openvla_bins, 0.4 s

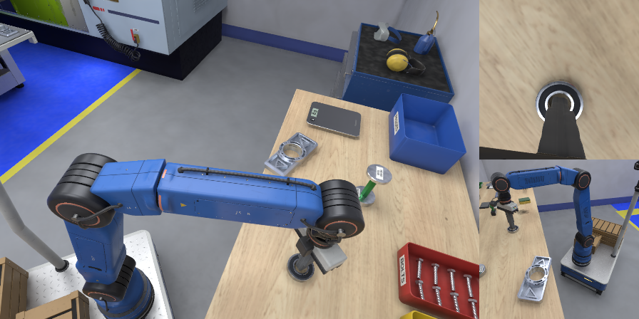R 165 277 711, -7 67 74, 42 69 -59, 0. Camera 731, 6 -67 -74

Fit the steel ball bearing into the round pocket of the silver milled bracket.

127 136 136 128 128 128 50
